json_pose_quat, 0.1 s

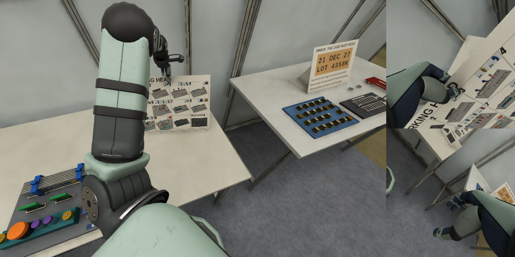R 322 -484 183, 0 0 -100, 57 82 0, 51, tips 12 8 104, 20 71 105, 5 71 105, -8 34 56. L 508 544 251, -14 -14 -98, -69 -70 20, 0, tips 12 -32 104, 20 -42 105, 5 -42 104, -9 -35 49. Base. Head 40 52. Camera 112 49 654, 47 40 -79, 64 -76 0
{"right": {"position": [0.322, -0.484, 0.183], "rotation": [0.001, 0.302, 0.953, 0.000], "gripper": 0.051, "thumb": [0.012, 0.008, 0.104], "index": [0.020, 0.071, 0.105], "middle": [0.005, 0.071, 0.105], "ring": [-0.008, 0.034, 0.056]}, "left": {"position": [0.508, 0.544, 0.251], "rotation": [0.091, 0.920, -0.379, -0.038], "gripper": 0.000, "thumb": [0.012, -0.032, 0.104], "index": [0.020, -0.042, 0.105], "middle": [0.005, -0.042, 0.104], "ring": [-0.009, -0.035, 0.049]}, "base": [0.000, 0.000, 0.000], "head": [0.700, 0.901]}

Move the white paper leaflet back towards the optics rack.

{"right": {"rotation": [0.001, 0.302, 0.953, 0.001], "thumb": [0.012, 0.007, 0.105]}, "left": {"position": [0.497, 0.532, 0.259], "rotation": [0.089, 0.920, -0.380, -0.038], "thumb": [0.017, -0.061, 0.088], "index": [0.015, -0.025, 0.096], "middle": [0.004, -0.029, 0.096], "ring": [-0.009, -0.036, 0.048]}}
